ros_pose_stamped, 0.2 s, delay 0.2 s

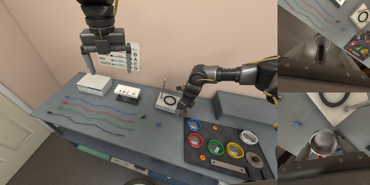R 522 -326 143, -1 0 -100, 56 -83 0, 81. L 453 59 529, 0 0 -100, 0 -100 0, 110. Base. Camera 130 -8 742, 69 -6 -72, -9 -100 0
right_pose: {position: {x: 0.5220, y: -0.3263, z: 0.1428}, orientation: {x: -0.955, y: -0.295, z: 0.003, w: 0.000}}
right_gripper: {position: 0.0811}
left_pose: {position: {x: 0.4530, y: 0.0589, z: 0.5287}, orientation: {x: -1.000, y: 0.000, z: 0.000, w: 0.001}}
left_gripper: {position: 0.1100}
base: {forward: 0.0000, left: 0.0000, turn_left: 0.000}

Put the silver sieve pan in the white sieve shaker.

right_pose: {position: {x: 0.5594, y: -0.2519, z: 0.1432}, orientation: {x: -0.933, y: -0.359, z: 0.002, w: -0.001}}
right_gripper: {position: 0.0730}
left_pose: {position: {x: 0.4533, y: 0.0592, z: 0.5292}, orientation: {x: -1.000, y: 0.000, z: 0.000, w: 0.000}}
